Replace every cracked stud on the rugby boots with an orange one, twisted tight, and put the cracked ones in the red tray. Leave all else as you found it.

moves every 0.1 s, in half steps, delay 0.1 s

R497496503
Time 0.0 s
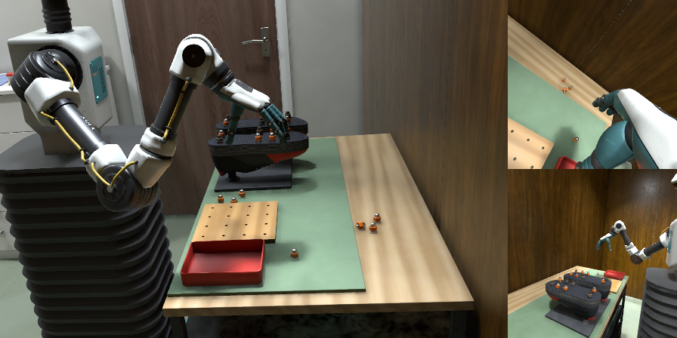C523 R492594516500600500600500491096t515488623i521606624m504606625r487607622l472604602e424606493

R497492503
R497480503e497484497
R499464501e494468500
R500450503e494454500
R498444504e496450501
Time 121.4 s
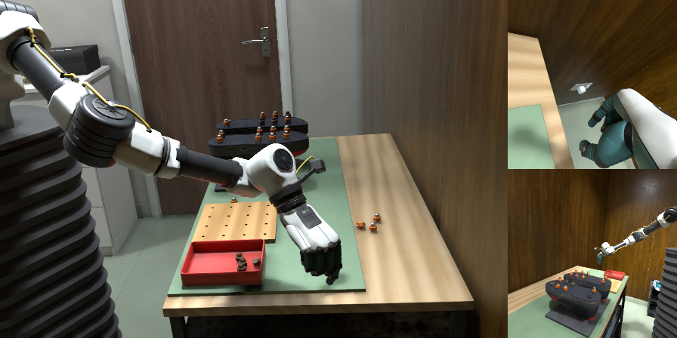C523 R523642459500600500564500423012t515528624i515566626m506543574r490540566l479539559e432563459

B522476571
B521478566
B519480561
B516483552
B513486541
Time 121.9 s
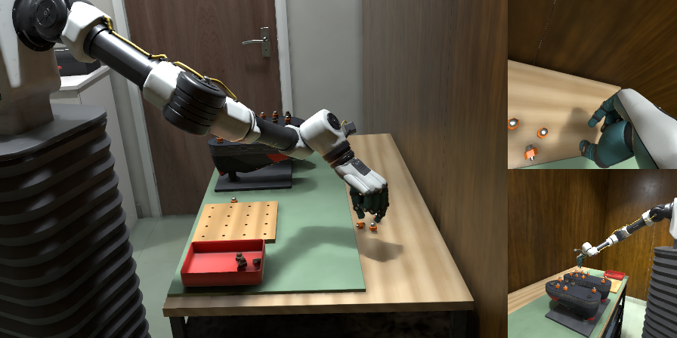C523 R554643511500600500582500442012t515528624i515566626m506543574r490540566l479539559e466563487

B509490530
B505494518
hold
hold
hold
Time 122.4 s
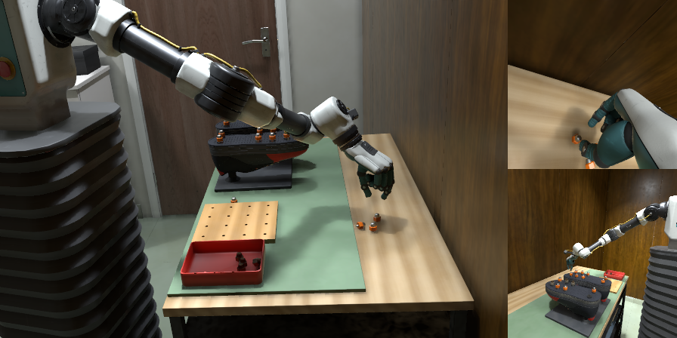C523 R562643534500600500587500451012t515528624i515566626m506543574r490540566l479539559e477562500

hold
hold
R500498503
hold
hold
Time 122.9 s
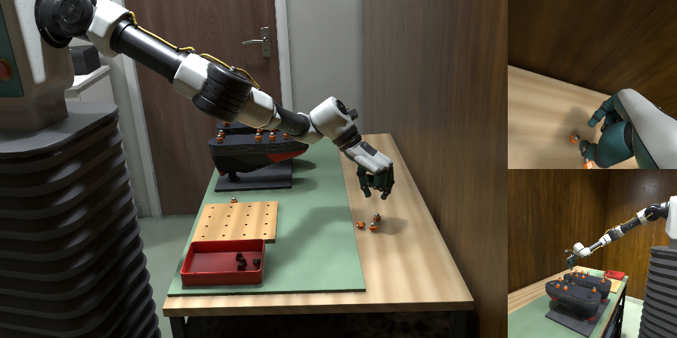C523 R561642533500600500587500451012t515528624i515566626m506543574r490540566l479539559e477563501

hold
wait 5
R496494504
hold
R497496503
hold
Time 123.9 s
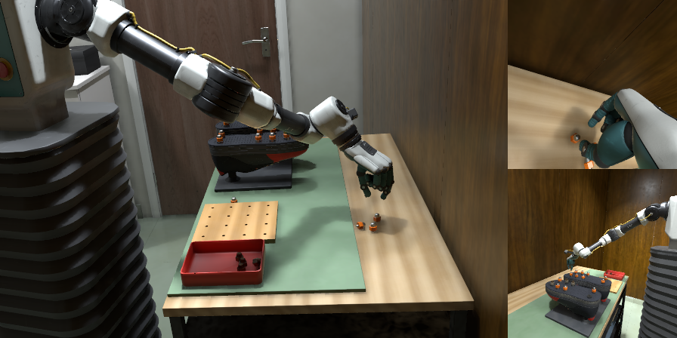C523 R561642533500600500587500451012t515528624i515566626m506543574r490540566l479539559e477563501

hold
hold
R500520492
R503546486
R500564492
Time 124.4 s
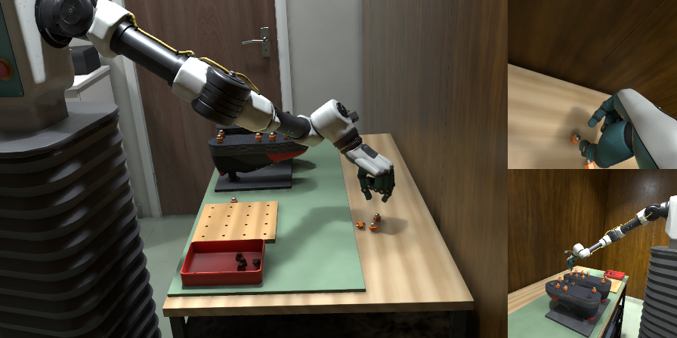C523 R562646532500600500587500451012t515528624i515566626m506543574r490540566l479539559e476565502

R497560500
R494542503
R496520501
R497504500
hold
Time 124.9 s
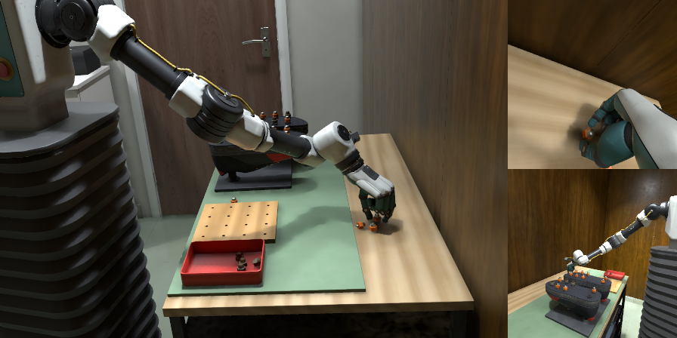C523 R562657531500600500587500451012t515528624i515566625m506543574r490540566l479539559e471577512

hold
Rt499504500i500495500
hold
Rt500504500i501494500
Rt501504500i501494500
R497492503t501502500i501496499
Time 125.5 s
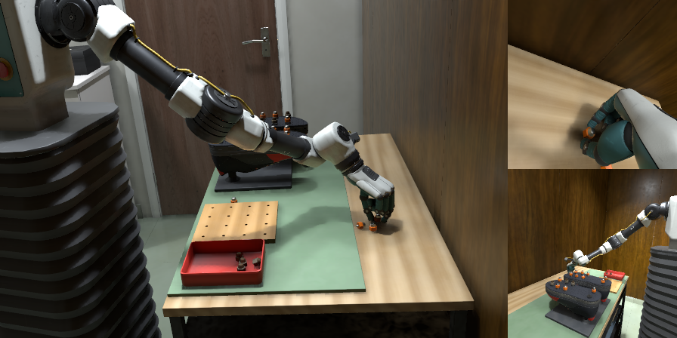C523 R562657531500600500587500451007t515531624i515562626m506543574r490540566l479539559e471577513

R496470504500498500500t501507498i501492497m500500498r500500499l500500499
R497444511500492500500t501513496i502487495m500500497r500500497l501500497
R495428542500470500500t501515495i502487495m500500497
R492424578500446500500t501515495i502487495m500500497r500500497l501501497
R487422598500434500500m500500497r500500497l501500498
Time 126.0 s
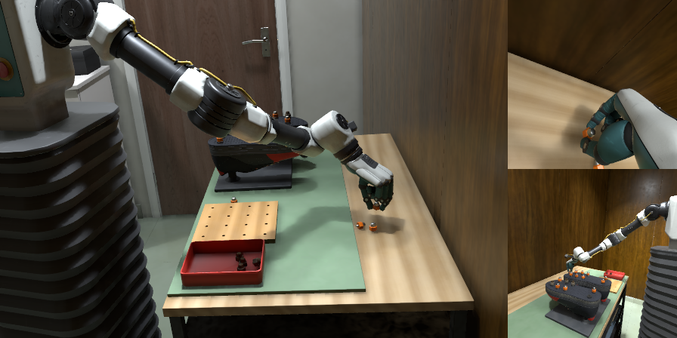C523 R562647537500600500593500464005t515532624i516560625m507543571r490540563l479539556e475567502

R487420604499430501500m500500497l500500498
R488420606499426501500i502486496m500500497r500500497l500500498
R490422604501428501500
R488422603501428501500m500500497r500501497l500501498
R490420601501430501500
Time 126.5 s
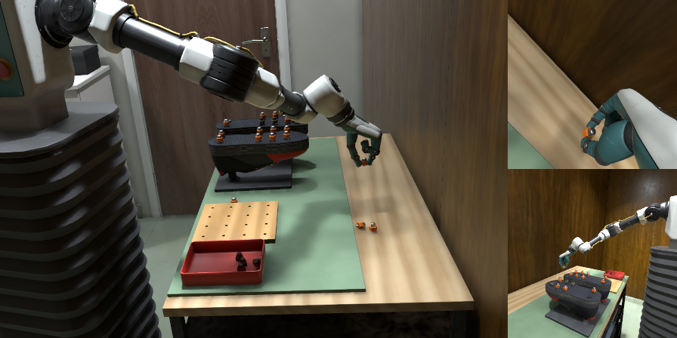C523 R559628564500600499596500527004t515532624i516560626m507544567r490540559l479540553e484549502

R488424597501434499500m500500497
R489430589501438499500m500501498r499501498l500501499
R480436585500438500500
R470440589500432500500
R453448591500428500500
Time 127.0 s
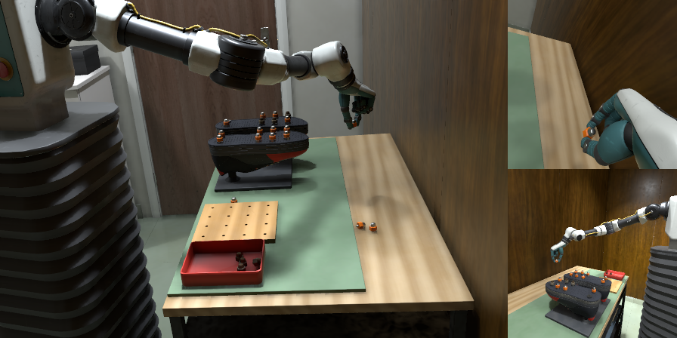C523 R556610589500600500565500576005t515532624i516560626m507545564r490542556l478541551e485554513

R434458590500426500500
R414472584500428500500
R397486575501430499500
R389496566501434499500
R387502560500436500500
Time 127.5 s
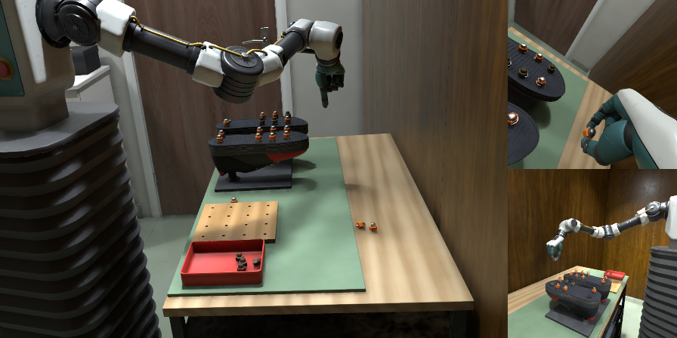C523 R536603611500600500506500600005t515532624i516560626m507545564r490542556l478541551e483563529

R385506558500438500500
R385506558500440500500
R384506560499440501500
R385506561499440501500
R387506560500440500500
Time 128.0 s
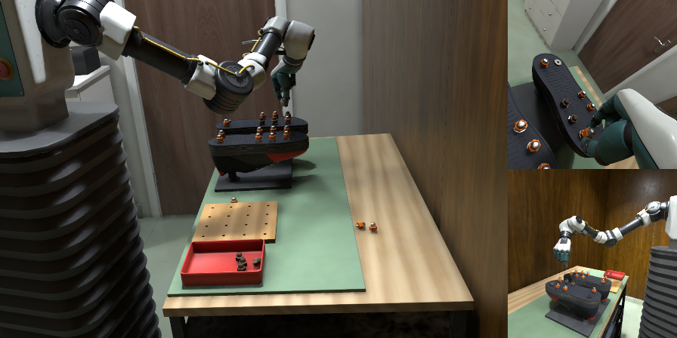C523 R510605625500600500456500590005t515532624i516560626m507545564r490542556l478541551e476572543

R385506558500438500500
R387504557500438500500
R388504556499440501500
R401504549499448501500
R423504538500460500500
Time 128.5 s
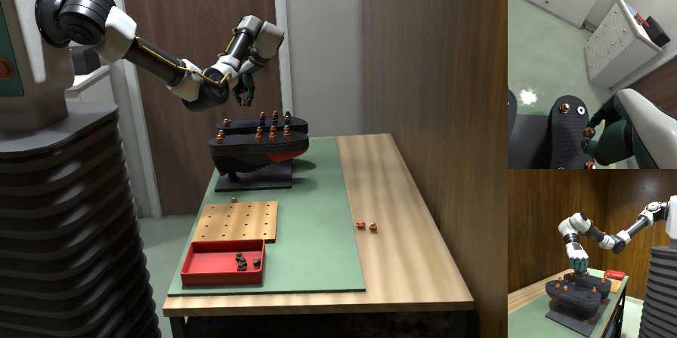C523 R478608643500600500413500549005t515533624i516560626m507545564r490542556l478541551e456576573

R452504522500476500500
R476504509500488500500
R490500501
R496498498
hold
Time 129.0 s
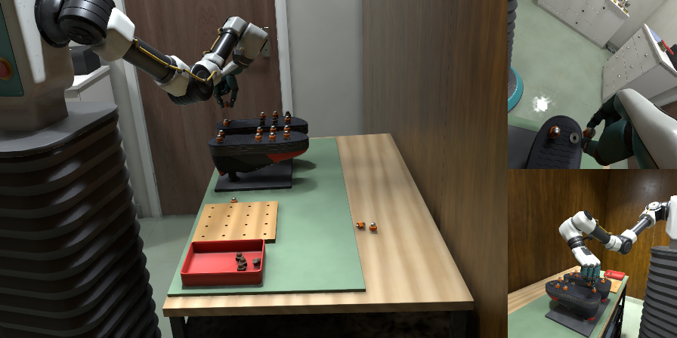C523 R469609648500600500406500534005t515533624i516560626m507545564r490542556l478541551e451576578

hold
hold
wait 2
R497498497
hold
hold
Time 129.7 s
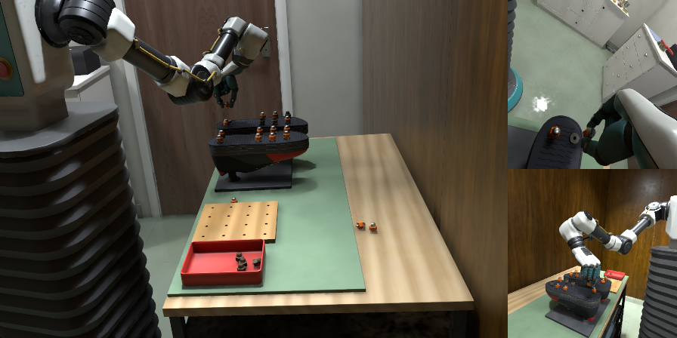C523 R469609648500600500406500534005t515533624i516560626m507545564r490542556l478541551e451576578

hold
R496508498500492500500
R496520498500484500500
R494528500500482500500
R494528500500486500500
R494524500501492499500
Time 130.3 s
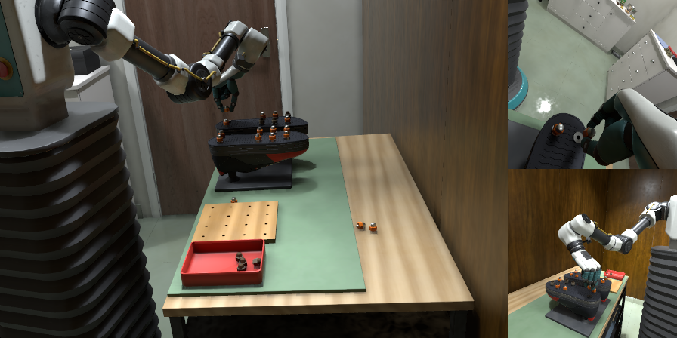C523 R469614647500600500403500526005t515533624i516560626m507545564r490542556l478541551e450575580

R497518497500496497500
R497514497
R499508499t502513496m500501499r500501499
R497506500
hold
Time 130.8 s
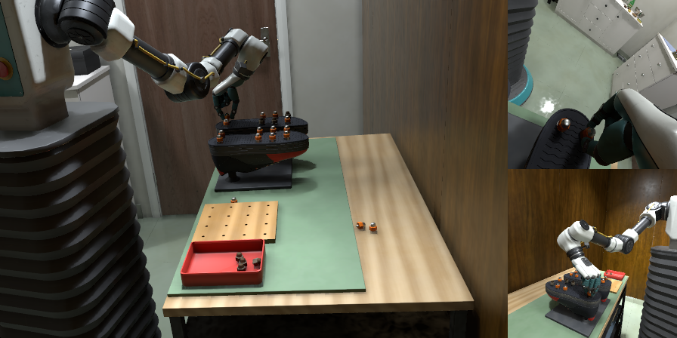C523 R469619648500600500402500521005t515532624i516560626m507545563r490542556l478541551e448574581

R496498498
hold
hold
R499498499500520500500t503522492i504479491m500499501r500500501
R499498499500540500500t504529488i506472487
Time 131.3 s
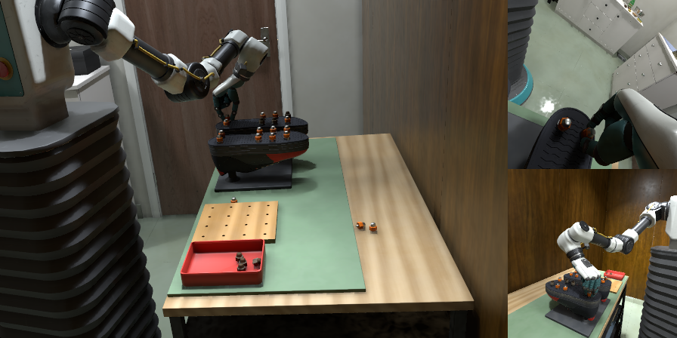C523 R468620648500600500403500523006t515532624i516560626m507546563r490543556l478541551e449576580

R497498497500558500500t504530487i505471486r500501500
R497498497500570500500t504530487m500500499
R499498499503578500500
R499496499501580499500t505531487
R499496499500582500500
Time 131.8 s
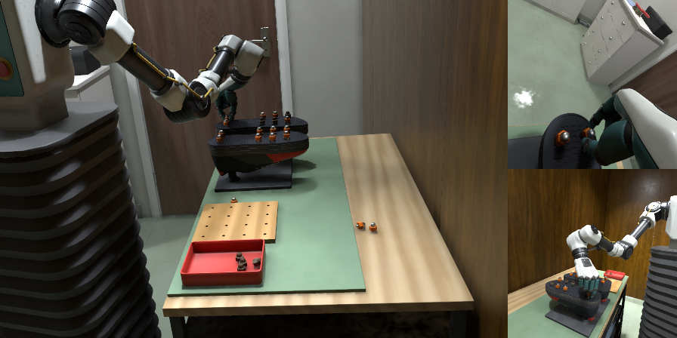C523 R468620648500600500427500568004t514532624i516559625m507545563r490543556l478541551e448586567

R499498499500580500500
R499498499500580500500
R499496499499582499500
R499496499499582499500
R499496499500580497500
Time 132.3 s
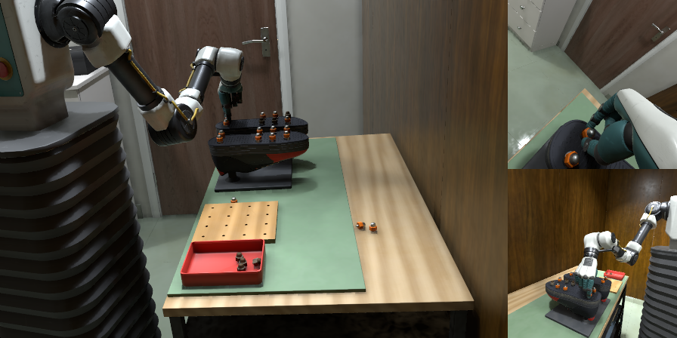C523 R469620648499600500499500600004t514533624i517559625m507545563r490543556l478541551e434597557

R497496497500580497500
R497496497499582499500
R499496499499582499500t507531486
R499496499499582499500
R496496498499580499500
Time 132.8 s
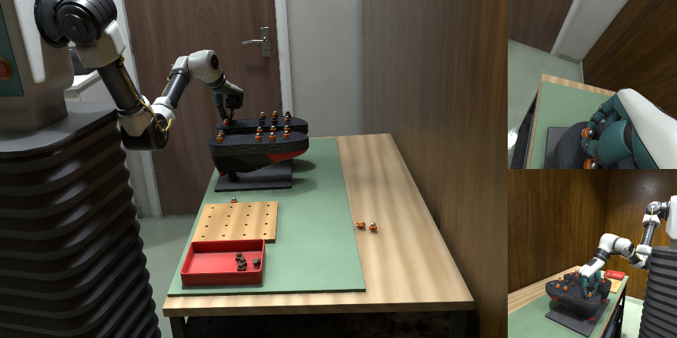C523 R469620648500600501561500579004t515532624i517559625m507545563r490543556l478541551e420599561

R496496498499582501500
R497496500499582501500
R497496500499580499500
R497496500499580499500
R497496500499580501500
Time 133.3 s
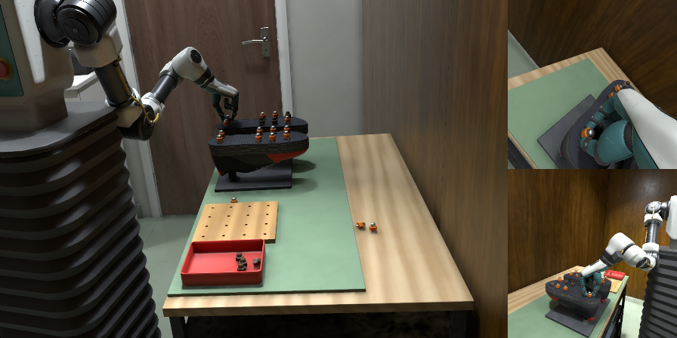C523 R469620647500600501599500511004t516533624i517559625m507545563r490543556l478541551e412592575

R497496500499578501500
R497496500500574500500
R499496499500568500500
R499496499499564501500
R499496499499558501500
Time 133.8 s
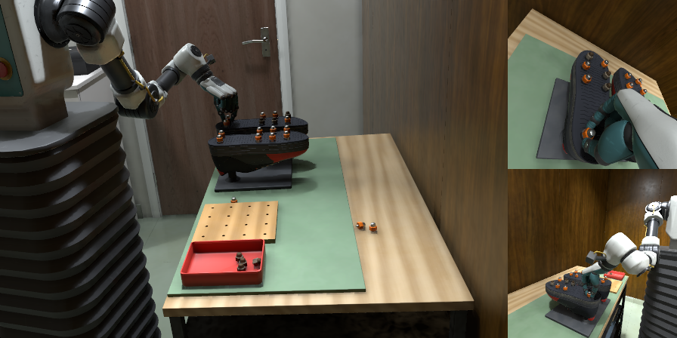C523 R469620648501600501588500452004t512533624i517559625m507545563r490543556l478541551e415583586

R497496497499550501500
R497496497501542501500t512530487
R496496496501536501500
R496496496500528503500t514530487
R497496497499518501500
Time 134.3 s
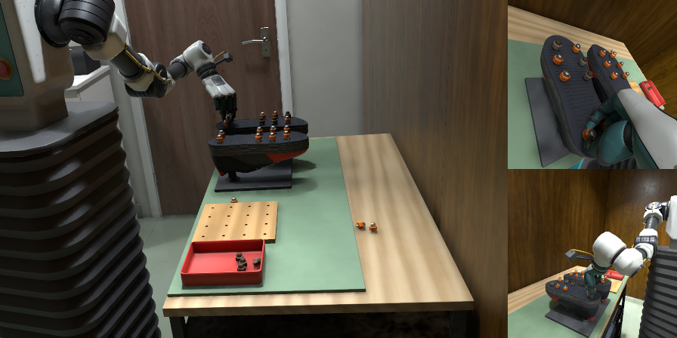C523 R469621648501600500557500418003t509533624i517558625m507545563r490543556l478541551e421571596

R496496498500510500500t515531487i504473487
hold
Rt516531486
hold
Rt516532486i505474488
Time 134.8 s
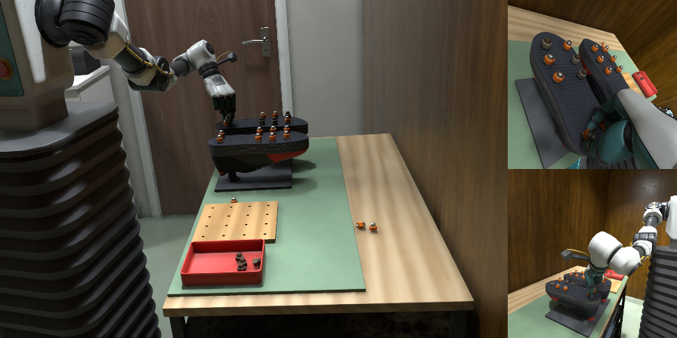C523 R469621647500600500552500415004t510533624i516558625m507545563r490543556l478541551e422569597

R496494498t509517495i502486495
Rt499500500i500499500
R496494498500492500500t500498500i500502500
R496494498500476500500t500496500i500504500
R496496498500456500500t502494499i500506499m500500502r500499502l500499502
R496498498500434500500t503496500i499506499m500497504r500498505l500499504
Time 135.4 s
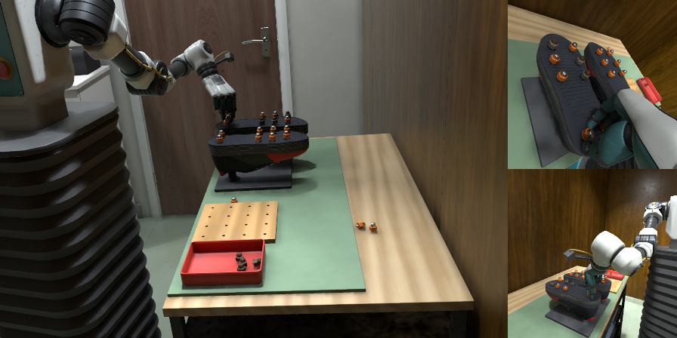C523 R469620648500600500562500422009t510529624i516562626m507545563r490543556l478541551e421572595

R496498498500420500500t504499500i499503500m499499509r500499504l500499503
R497498497500414500500m499499507r500497504l501499505
R500496497501414499500m500500503r500498504
R499496499501414499500m500500502l501499504
R497498500500414500500m500500502r500500502l500500502
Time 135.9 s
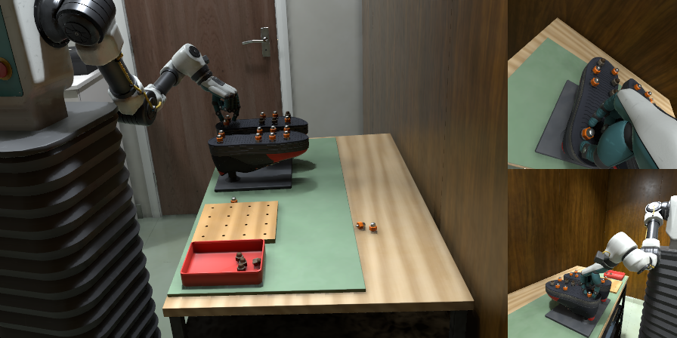C523 R469620647499600500599501483013t514527624i515567625m506543571r490539563l479539558e413587581

R499498499499414499500r500500502
R499496499500424497500m500501502
R499496499501442499500r500501501
R497496500500460500500
R497498500500474500500
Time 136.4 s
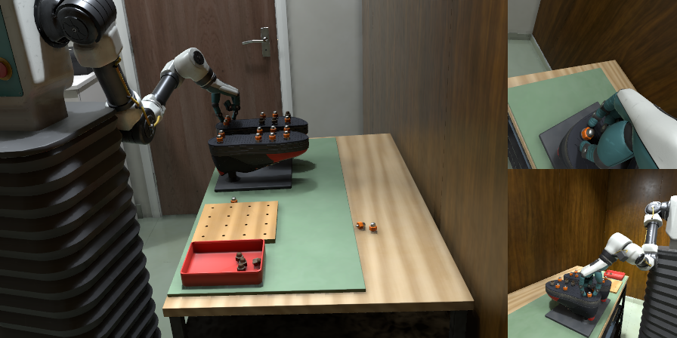C523 R469620648500600500587500549013t514527624i515567625m506543573r490540566l479539559e413596568

R497498500500486500500m500500501
hold
hold
Rt501504500i500495500
R497496497
Ri500495500
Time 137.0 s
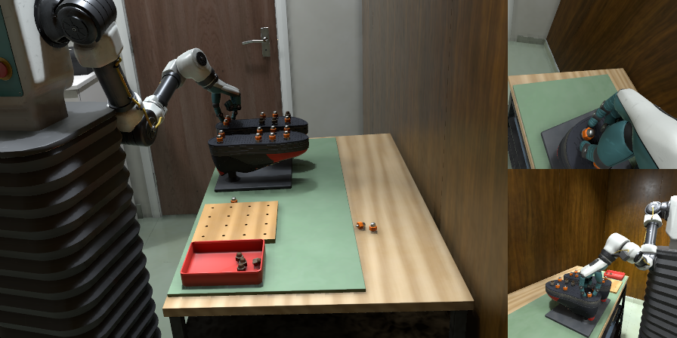C523 R469620648500600500584500554010t515529624i515564625m506543574r490540566l479539559e414597567

Rt500503500i500495500
R497496500500502500500i500499500
R497496500500516500500t500499500i500498499
R497498500500534500500t501511497i502487496m500500498r500500499l500500499
R496498501500550500500t502522492i504477490m500500497r500500497l500500497
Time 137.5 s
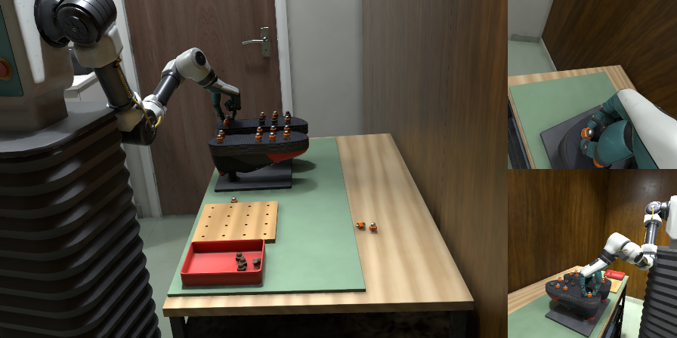C523 R469620648500600500588500548007t515530624i515561625m506543574r490540566l479539559e413597567

R496496501501558499500t504529488i506471486m500500497l501500497
R497496500501558499500m500500497r500500497
R496496498500558500500t508529488i506472487m500500497r500500497l501501498
R497494497500552500500m500500497l501501498
R497494497500546500500t511528488m500500497r500500497l500500498
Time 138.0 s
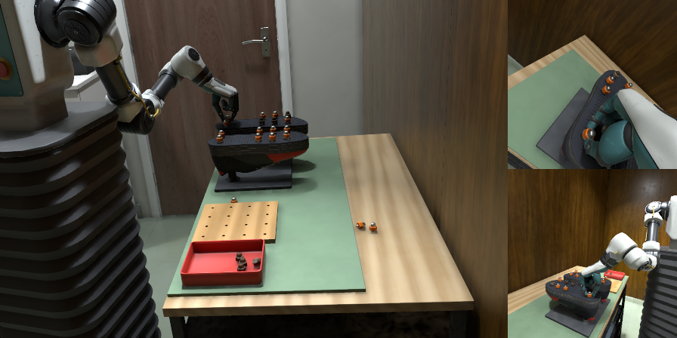C523 R469620648500600500600500495003t508533623i516558625m507544569r490540561l479540555e412590577

R496496498500536500500t513529488m500500497l500500498
R494496497499528501500i505474487m500500497r500501497l500500498
R496494496499516501500t516529488m500500497l500501498
hold
Rt517529487m500501498r499501498l500501499
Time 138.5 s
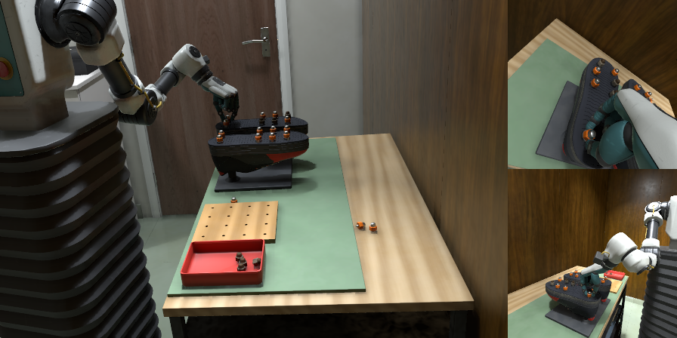C523 R469620648500600500597500474003t507533623i518558625m507544564r490541557l479541552e413587581

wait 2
R496494498t509515496i501486495
R496490498t499500500i500499500m500499501r501500501
R496470498t500498500i500502500
R502450493500502500500t501496500i500504500
R534444477500514500500t502495500i499505499m500500502r500499502l500499501
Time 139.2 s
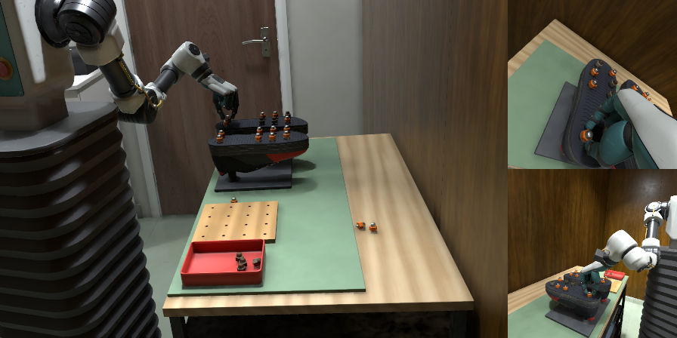C523 R469617648500600500597500474005t507532623i518559625m507544564r491542557l478541551e413587582

R571456459500530500500t504496501i498505500m500500506r499500504l500500503
R597472446500536500500t505498501i498504500m500500506r499499503l500499503
R600486444500536500500t505499501m500500506l501497504
R580492454500530500500m500500502r500500502l501498503
R552492468500520500500t502500500m499500502r500500502l501499503
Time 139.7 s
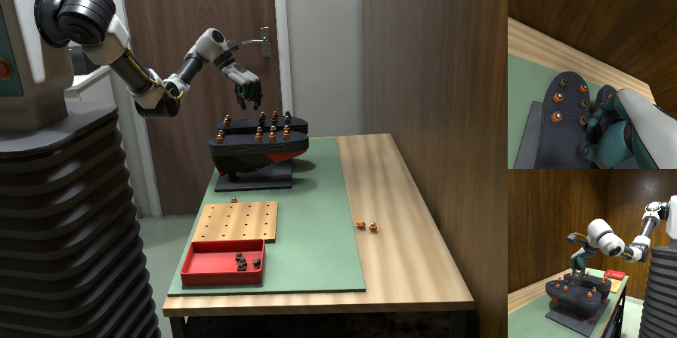C523 R491610635500600500585500447013t514527624i516566625m507544572r490540561l479539556e431584581

R526494481500510500500m499500502r500500502
R509496489499506499500r500500502l500500502
Rr500500502
R499496499m500500501r500500502
Rr500500502l500500501
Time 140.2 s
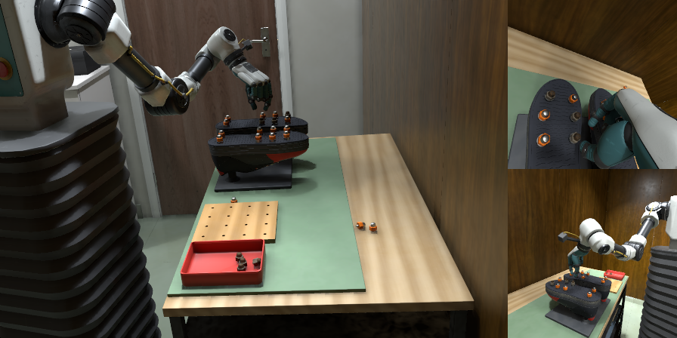C523 R495609633500600500582500443013t514527624i516566625m506543574r490541565l479539559e435583581

hold
hold
hold
R496510498500504500500
R496526498500506500500
R497536500500506500500
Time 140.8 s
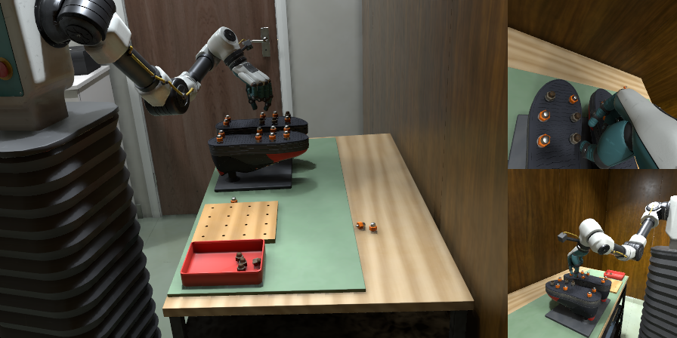C523 R495610633500600500582500442013t514527624i516566625m506543574r490541566l478539560e435583581

R497536500500506500500
R499530499
R497522497
R497512497501502499500
R496506498
